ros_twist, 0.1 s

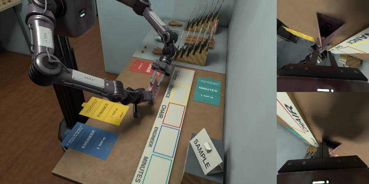R 533 -124 33, 35 73 -59, -87 1 -50, 1. L 531 -53 84, -14 -87 -48, 96 -1 -27, 31. Base. Camera 728 -905 783, -24 71 -66, 95 33 0

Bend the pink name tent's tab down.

right_twist: {linear: {x: -0.001, y: 0.004, z: 0.001}, angular: {x: 0.00, y: 0.00, z: 0.00}}
right_gripper: {position: 0.000}
left_twist: {linear: {x: -0.025, y: 0.002, z: -0.043}, angular: {x: 0.01, y: -0.06, z: 0.00}}
left_gripper: {position: 0.030}
cmd_vel: {linear: {x: 0.000, y: 0.000}, angular: {z: 0.00}}
